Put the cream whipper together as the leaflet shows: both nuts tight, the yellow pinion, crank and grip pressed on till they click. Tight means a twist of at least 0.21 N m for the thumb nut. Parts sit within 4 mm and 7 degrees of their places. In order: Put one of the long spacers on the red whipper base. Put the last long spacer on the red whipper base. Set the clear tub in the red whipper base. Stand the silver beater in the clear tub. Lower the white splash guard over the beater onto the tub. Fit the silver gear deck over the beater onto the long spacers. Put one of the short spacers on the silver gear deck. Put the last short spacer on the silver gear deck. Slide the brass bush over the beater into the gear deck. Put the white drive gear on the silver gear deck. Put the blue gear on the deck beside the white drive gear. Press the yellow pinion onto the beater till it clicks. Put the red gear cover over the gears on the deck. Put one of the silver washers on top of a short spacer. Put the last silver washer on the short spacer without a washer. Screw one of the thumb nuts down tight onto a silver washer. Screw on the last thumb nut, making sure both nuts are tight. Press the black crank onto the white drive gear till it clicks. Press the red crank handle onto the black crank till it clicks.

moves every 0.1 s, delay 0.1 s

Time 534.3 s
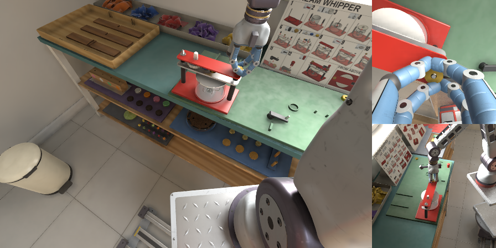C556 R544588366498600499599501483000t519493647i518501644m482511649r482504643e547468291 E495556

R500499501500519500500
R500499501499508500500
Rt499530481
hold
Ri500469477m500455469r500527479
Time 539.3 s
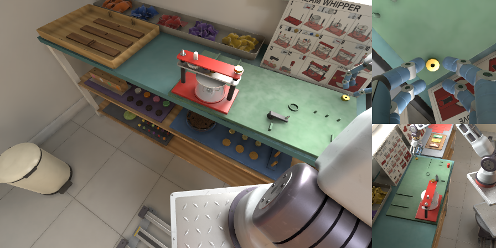C556 R661613368500600500453500589024t518480647i518520646m482520646r482480646e604498312 E495556

R502514500
R500506500
hold
hold
hold
R500505500
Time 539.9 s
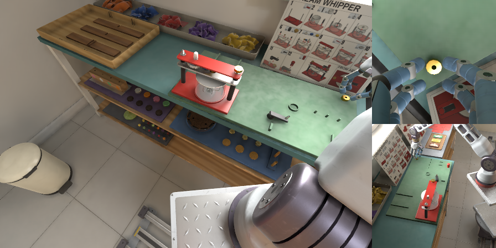C556 R662618368499600500451500587024t518480647i518520646m482520646r482480646e607502314 E495556

R500509500
R500513500500500499500
R500514500
R499512500
R500507500
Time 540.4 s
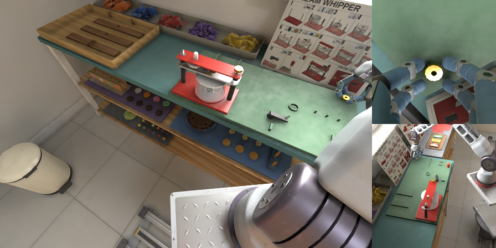C556 R662624368500600499451501587024t518480647i518520646m482520646r482480646e608504315 E495556

R500503500
hold
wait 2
Rt500504500i500497500m500497500r500503500
Rt500506500i500495500m500495500r500505500
hold
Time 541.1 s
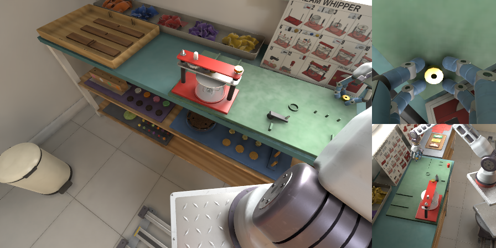C556 R662625368500600500451501587022t518481647i518519647m482519646r482480646e608505316 E495556

Rt500506500i500495500m500495500r500505500
Rt500505500i500495500m500495500r500505500
Rt500505500i500495500m500495500r500505500
Rt500505500i500495500m500495500r500505500
Rt500505500i500495500m500495500r500505500
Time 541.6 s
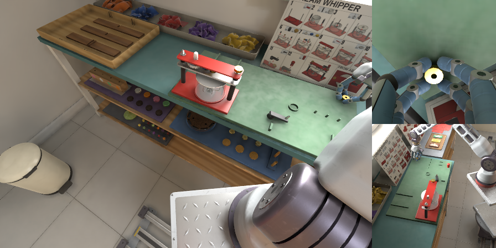C556 R662625368500600500451501587006t518490647i518512647m482512647r482488647e608505316 E495556

Rt500505500i500495500m500495500r500505500
Ri500495500m500495500r500505500
Rt500504498i500496498m500496498r500503498
Rt500509496i500489495m500489495r500510495
Rt500513494i500483492m500483492r500516492
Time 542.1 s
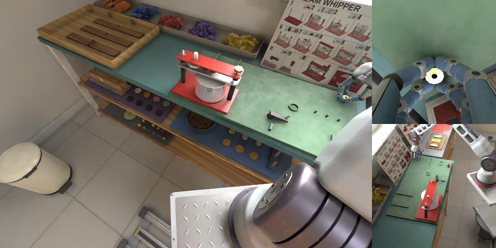C556 R662625368500600500451501587000t518494648i518508647m482508647r482493647e608505316 E495556

Rt500513493i500482491m500482491r500517492
Rt500510495m500484492
hold
Rt499507496i500487494m500490495r500511495
R500497500
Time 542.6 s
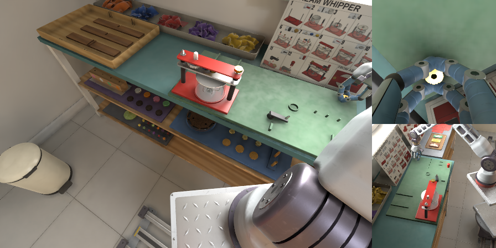C556 R662625368500600500451501587000t520498646i518504646m482502645r482496645e608505316 E495556

R500493500t499506497i500490495m500492496r500509496
R500492500i500490495
R500492500r500510495
R500494500t499507497i500489495
Rm500491496
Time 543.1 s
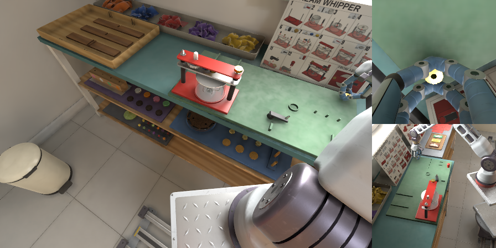C556 R662622368500600500451501587000t520498645i518504646m482502645r482496646e607503315 E495556

hold
Rt499507496i500488494r500511495
Rt499506497i500489495m500492496r500510496
R500496500r500510495
R499488501500499500500
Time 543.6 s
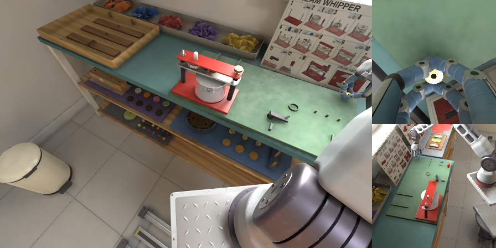C556 R662621368500600500451501587000t520499645i518505646m482502645r482496646e607503315 E495556

R494476501500497500500t498507497
R486465501500493500500
R476460502500489500500
R467463504500485500500i500487494m500491496r500511495
R461469506500483501500t499507496m500490495r500512494
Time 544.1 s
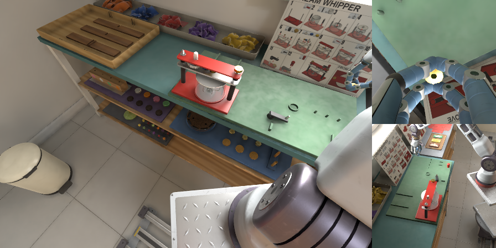C556 R656607369501600500443500582000t520499646i518505647m482502645r482496646e600494311 E495556

R460475506500482501500t499509495i500485492m500489494r500514493
R460480506500482500500t499502498i500492496m500496498r500507497
R460484506500481500500t498510495i500483491m500487493r500516492
R461487507499481501500
R461488506499482501500
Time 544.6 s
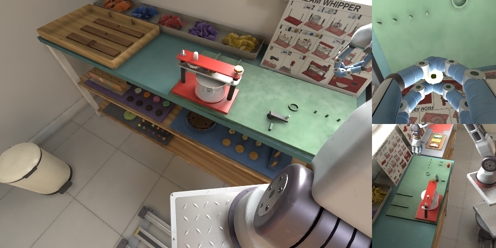C556 R634594372501600500418500558000t520499645i518505646m482502645r482496646e585483307 E495556

R461489506500482500500t499508496i500485493m500490495r500513494
R461491505500482500500t499509496i500484492m500489495r500515493
R461492505500482501500t499509495i500483491m500488494r500516492
R460492506500482501500t498510495i500482491m500487493
R460493506500481500500r500517491
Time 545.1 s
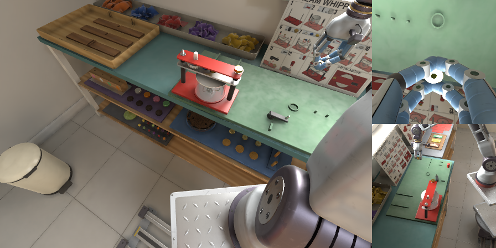C556 R613588375501600500404501527000t520500646i518506647m482501645r482495647e574477304 E495556

R460493506500481500500
R461493505500482501500
R461492505500482501500
R461492505500482500500
R460493506500482500500
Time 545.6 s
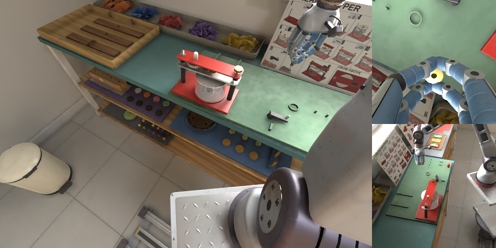C556 R591584378500600500400500492000t519500646i518507648m482501645r482495647e564474301 E495556

R460493506500482501500
R459492505500481501500
R459492505500481500500t499509495
R460493506500482500500
R461494506500482501500
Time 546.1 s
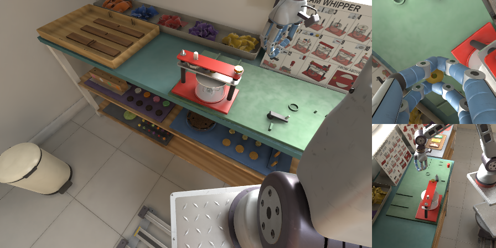C556 R569580381501600500409501458000t520500645i518507648m482501645r482495647e555472299 E495556

R461493506500482501500
R460493506500482500500
R460492506500482500500
R460492506500481501500
R460493506500481501500
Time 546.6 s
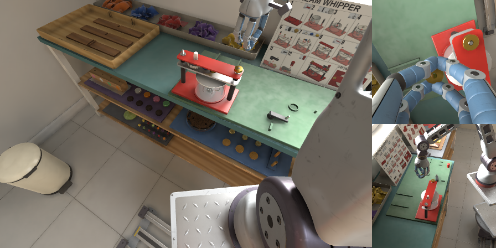C556 R547576384501600500429501430000t520501645i518507648m482501645r482494647e547471299 E495556

R460493506500482500500
R460493505500482500500
R460493505500482501500
R460493506500482501500
R460493506500482500500
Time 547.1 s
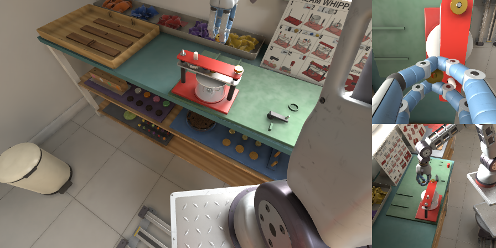C556 R526573387500600500458500409000t520501645i518507648m482501645r482494647e540472301 E495556

R460495505500481500500
R461500506500482501500
R462506506500482501500
R468514505500485500500
R479521503500491500500
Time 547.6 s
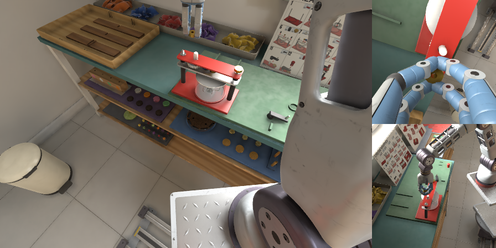C556 R504572390500600500491500400000t520501645i518508648m482501645r482494647e531476306 E495556

R490523501500496500500
R497518500500498501500
R500510500
hold
R500501500
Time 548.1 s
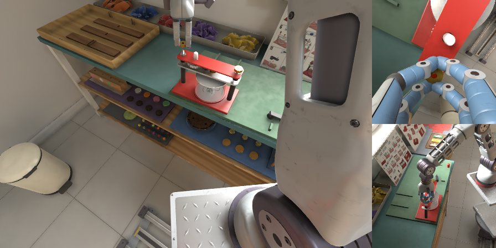C556 R498581391500600500501500400000t520501645i518507648m482501645r482494647e528479310 E495556

hold
hold
R500503500500500499500
R500506500
R499507500
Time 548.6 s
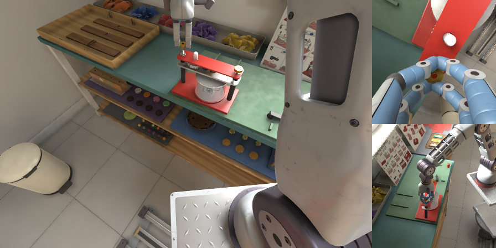C556 R498582391500600500501500400000t520501645i518508648m482501645r482494647e527479310 E495556

R500506500
R500505500
R500503500
R500502500
hold
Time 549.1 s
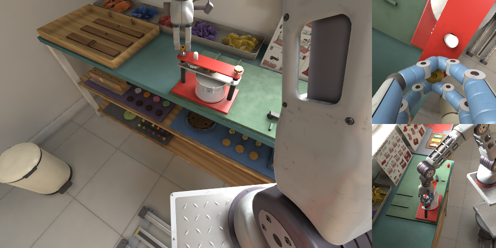C556 R498585391501600500501500400000t520501645i518508648m482501645r482494647e527480311 E495556

Ri500480489
hold
hold
R500501500
R499503500
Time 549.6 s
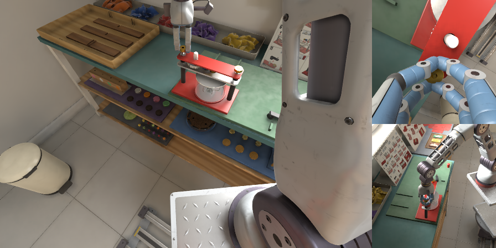C556 R498585391501600500501500400000t520501645i518508648m482501644r482494647e527480311 E495556

R499504500
R500503500
hold
hold
R500501500500504500500t499515491i500469482m500478487r500527483
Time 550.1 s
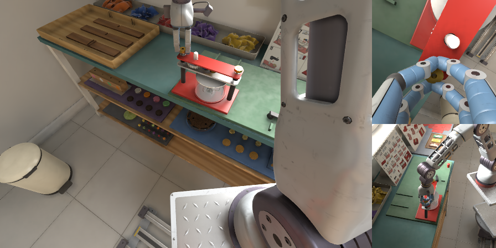C556 R498587391501600500501500400000t520501645i518508648m482501644r482494647e527481312 E495556

R500500500500511500500t499523484i500459470m500467476r500538472
R500500500500530500500t499524483i500458469m500467475r500539471
R500500500500548500500m500467475
R500500500500556500500t498523484
R500500499500557500500r500540470
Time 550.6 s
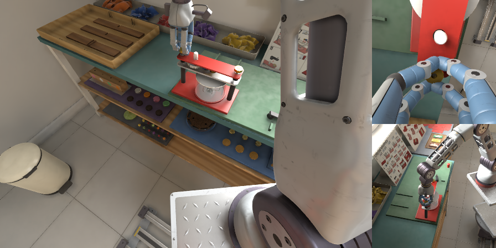C556 R498587391501600500459500409000t520502644i518509648m482500644r482494647e527481312 E495556

R500500499500557500500
R500500499500558500500
R500500499500558500500
R500500499499558500500
R500500499499558500500i500456468
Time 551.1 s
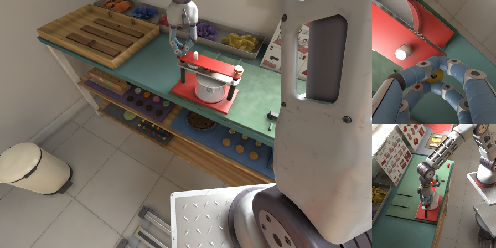C556 R498587391500600500400500493000t520502644i518509649m482500644r482494647e527481312 E495556

R499501499500557500500
R499501500500557500500
R499500500500558500500
R500500500500558500500
R499500500500557500500
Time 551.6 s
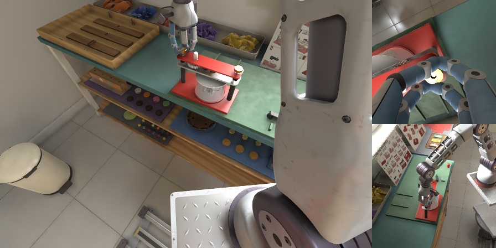C556 R498587391500600499447501585000t520502644i518509649m482500643r482492648e527481312 E495556

R499500500500557500500
R499500500500558500500
R499500500501558500500
R499500500501558500500
R499500500500558500500
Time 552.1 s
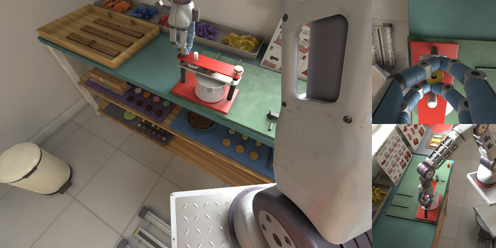C556 R498587391499600500550500586000t520502644i518510649m482500643r482492648e527480312 E495556

R499500500500557500500
R499500500500557500500
R499500500501558500500
R500500500501558500500
R500500500500558500500
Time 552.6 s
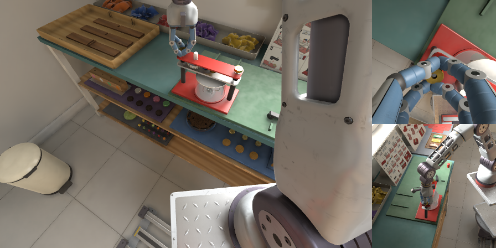C556 R498587391500600501600500496000t520502644i518510649m482500643r482492648e527480312 E495556

R500500500500558500500
R500500500500553500500
R500500500500533500500
R500500500500512500500
hold
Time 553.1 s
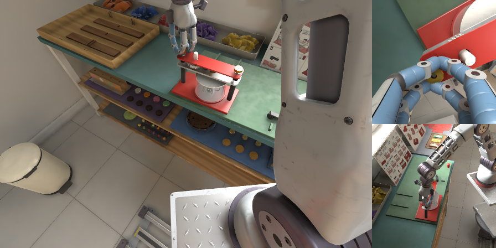C556 R498587391501600501556500417000t520502644i518510649m482500643r482492648e527480312 E495556

hold
R500500500500499500500t498522485i500457469m500468477r500541470
R500499500500498500500t499514491i500466478m500478485r500532479
R500499500500498500500t499496499i500488491m500499497r500510492
R500498501500494500500t499484503i500504498m500514503r500494498
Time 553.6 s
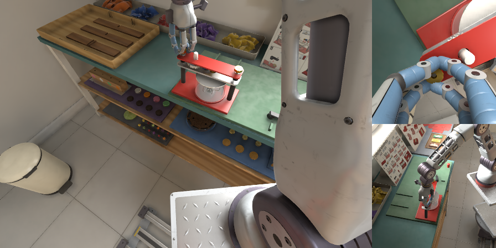C556 R498587391501600501556500417000t520501644i518510649m482500643r482492648e527480312 E495556

R500496501500476500500t499483503i500508499m500516503r500491499
R500493501500456500500t499484503i500511501m500516504r500489501
R500495500500447500500t499491501m500512502r500494501
R500498500500445500500t499498500i500502500m500504501
R500500499500445500500t500501500m500500501
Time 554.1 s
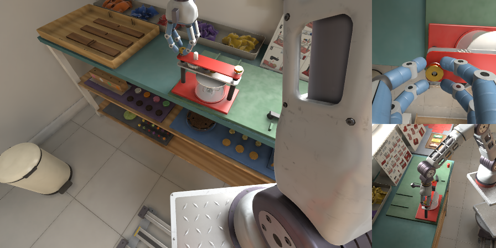C556 R498585391500600501595500469019t519482647i518517646m482518647r482484646e527480311 E495556

R500500500500445500500t500502500m500498500
R500500500500445500500
R500501500500445500500t500501500
R500501500500445500500
R500500500500445500500
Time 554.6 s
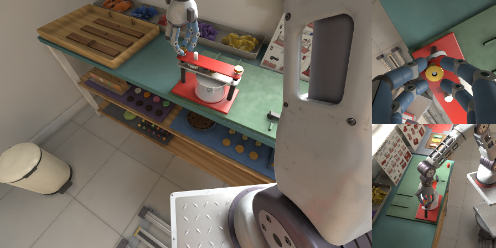C556 R498585391499600501575500566017t518484647i518516646m482517647r482484646e527480311 E495556

R500500500500445500500
R500500500500445500500
R500500500500445500500
R500500500500446500500
R500500500500446500500
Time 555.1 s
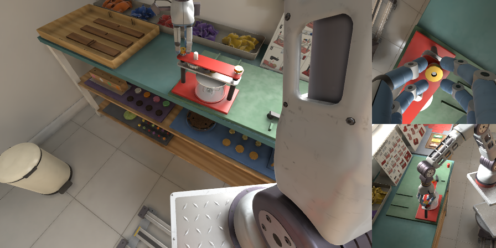C556 R498585391499600500481500598016t518484647i518516646m482517647r482484646e527480311 E495556

R500500500500445500500
R500500500500445499500
R500500500500445499500
R500500500499445500500
R500500500499445500500
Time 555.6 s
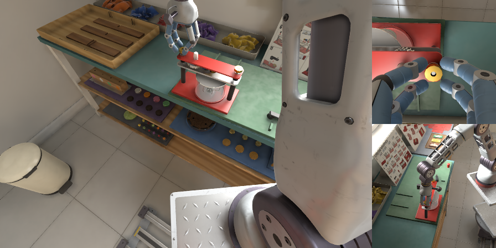C556 R498585391500600499406500534016t518484647i518516646m482517647r482484646e527480312 E495556

R500500500500445500500
R500499500500445500500
R500500500500445500500
R500500500500445500500
R500500500500445500500
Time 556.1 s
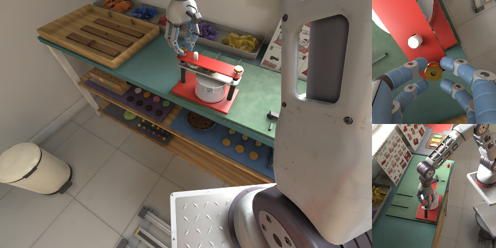C556 R498585391501600499423500436016t518484647i518516646m482517647r482484646e527480312 E495556

R500500500500445500500
R500500500500445500500
R500500500500449500500
R500500500500468500500
hold
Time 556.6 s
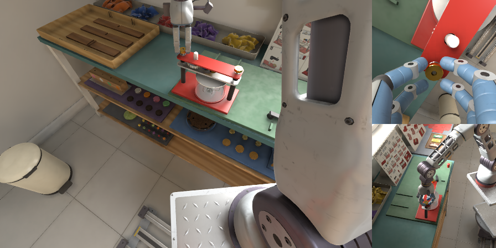C556 R498585391501600500509500400016t518484647i518516646m482517647r482484646e527480311 E495556

hold
hold
R501501500t500503500i500497500m500496500r500503500
R501502499500501500500t500505500i500495500m500494500r500505500
R500503499t500505500
R500503500500501500500t500505500i500495500m500494500r500505500
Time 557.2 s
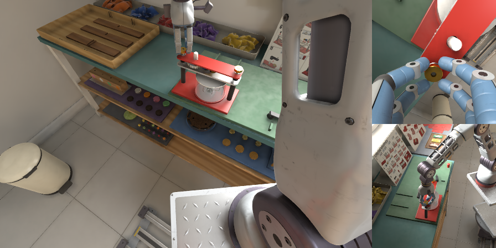C556 R498586390501600500512500401010t518488647i518513646m482513647r482487647e527480311 E495556

R500503500500502500500t500505500i500495500m500494500r500505500
R500502500500503500500t500499500i500495500m500494500r500505500
R500502500500503500500i500495500m500499499r500499500
R500502500500505500500t500502499i500499499m500496498r500502499
R500501500500511500500t500514494i500485492m500482491r500517492
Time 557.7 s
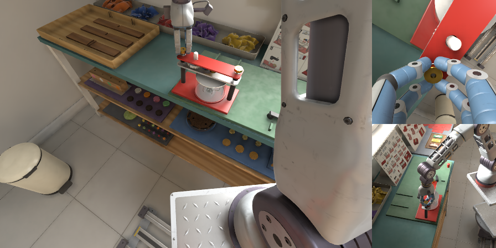C556 R498587390501600500507500400003t519489647i518508647m482508647r482490647e527480312 E495556

R500501501500520500500t500524488i500472483m500469482r500531482
R500500501500536500500t500524486i500469479m500466477r500534478
R500500500500550500500t500520488i500471481m500470480r500530480
R501499500500556500500t499516491i500475484m500475484r500526484
R501499500500557500500t499518489i500471481m500472481r500529481
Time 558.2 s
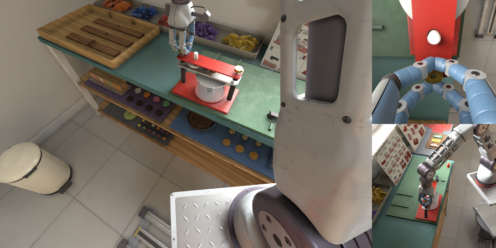C556 R498587390501600500447500415000t520498644i518504644m482501644r482495645e526481312 E495556

R501499500500557500500t499521487i500468477m500469477r500532477
R501499500500557500500t499522486i500467476m500467476r500534476
R501499499500557500500i500466475r500534475
R501499499500557500500
R501499499500558500500m500467475r500535474
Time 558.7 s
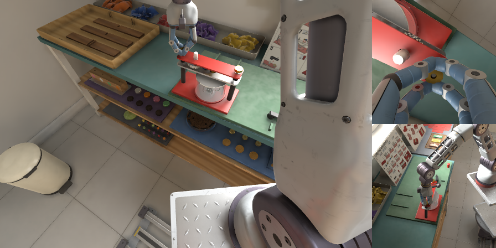C556 R498587391500600499400500506000t520498644i518505645m482501644r482495645e527481312 E495556

R500500499500558500500
R500500499500557500500i500465474
R500500499500557500500
R501500499500557500500
R500500499500557500500
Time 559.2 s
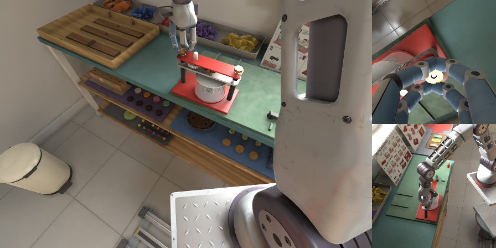C556 R498587391500600500458500591000t520499643i518505645m482501644r482495645e527481312 E495556

R500500499500558501500
R500500499500558501500
R500500499500557500500
R500500499500557500500r500536474
R500500499500557500500
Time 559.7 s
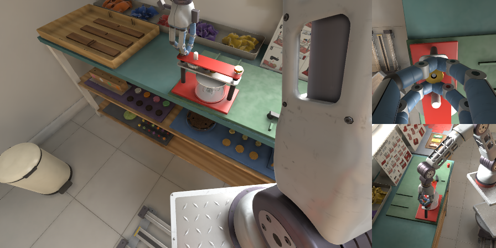C556 R498587391499600501560500580000t520500643i518506646m482500644r482495645e527480312 E495556

R500500500500557500500i500463473
R500500500500557500500
R500500500500558500500
R500500500500558500500
R500500500500557500500i500462472
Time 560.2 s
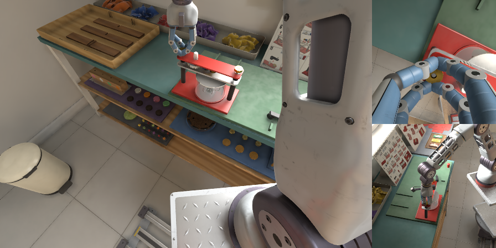C556 R498587391500600501599500485000t520500643i518507647m482500644r482494646e527480311 E495556

R500500500500557500500t498520487
R500500500500553500500r500537473
R500500500500534500500i500461471
Rr500538472
Rt498518489i500463474m500470479r500536475
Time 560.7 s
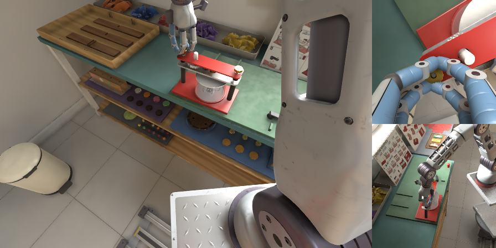C556 R498587391501600501555501416000t520500643i518508647m482500644r482494646e527480312 E495556

hold
hold
R501499500500499500500t499511493i500472482m500480487r500526483
R501499500500498500500t499496500i500492494m500500498r500508494
R500499500500498500500t499485504i500506499m500515503r500493500
R500497501500494500500t499485504i500509500m500517503r500491500
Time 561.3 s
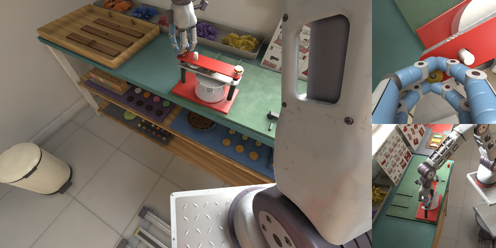C556 R498587390501600501556500417000t520498643i518505645m482501643r482494645e527480312 E495556

R500495501500476500500t499486504i500512502m500518504r500488502
R500495500500456500500t499494501i500507501m500512502r500493501
R500496500500447500500t499499500i500502500m500503501r500498500
R500498500500446500500m500498500
R500500500500445500500r500501500
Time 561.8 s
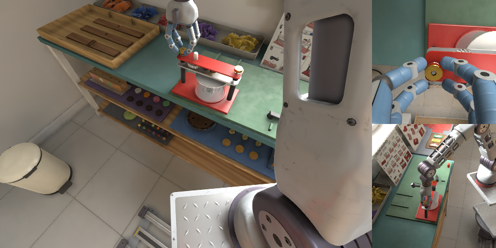C556 R498585391500600501595500469018t518483647i518517647m482519647r482483647e527480311 E495556

R500500500500445500500
R500500500500445500500
R500500500500445500500
R500500500500445500500
R500500500500445500500
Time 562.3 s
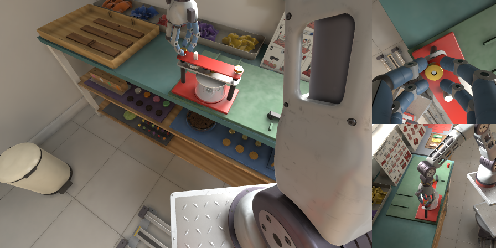C556 R498585391499600501575500566017t518484647i518517646m482516647r482484647e527480311 E495556

R500500500500445500500
R500500500500445500500
R500500500500445500500
R500500500500445500500
R500500500500445500500
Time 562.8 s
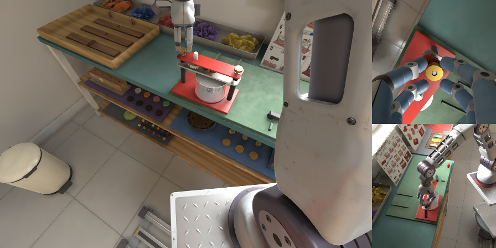C556 R498585391499600500481500598017t518484647i518517646m482516647r482484647e527480311 E495556

R500500500500445499500
R500500500500446499500
R500500500499446500500
R500500500499445500500
R500500501500445500500
